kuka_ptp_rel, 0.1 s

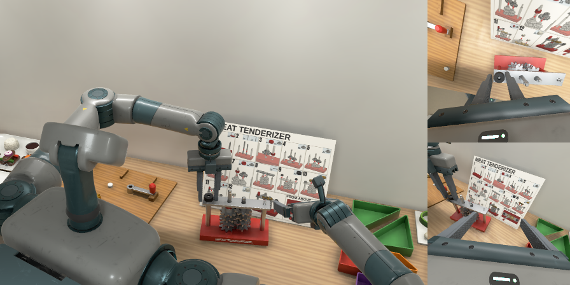R joints 96 77 -98 128 -111 32 -156, 608 -273 228, 65 53 -54, 63 -78 0, 128. L joints 94 18 -92 98 -86 89 -64, 580 11 149, 0 0 -100, 58 -81 0, 38. Torso joints 728. Base. Camera -460 -565 1169, 73 39 -57, 49 -87 2

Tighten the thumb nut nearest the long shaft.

L: PTP_REL {A1 0.15, A2 -0.06, A3 -0.17, A4 -0.06, A5 0.18, A6 -0.13, A7 11.60}
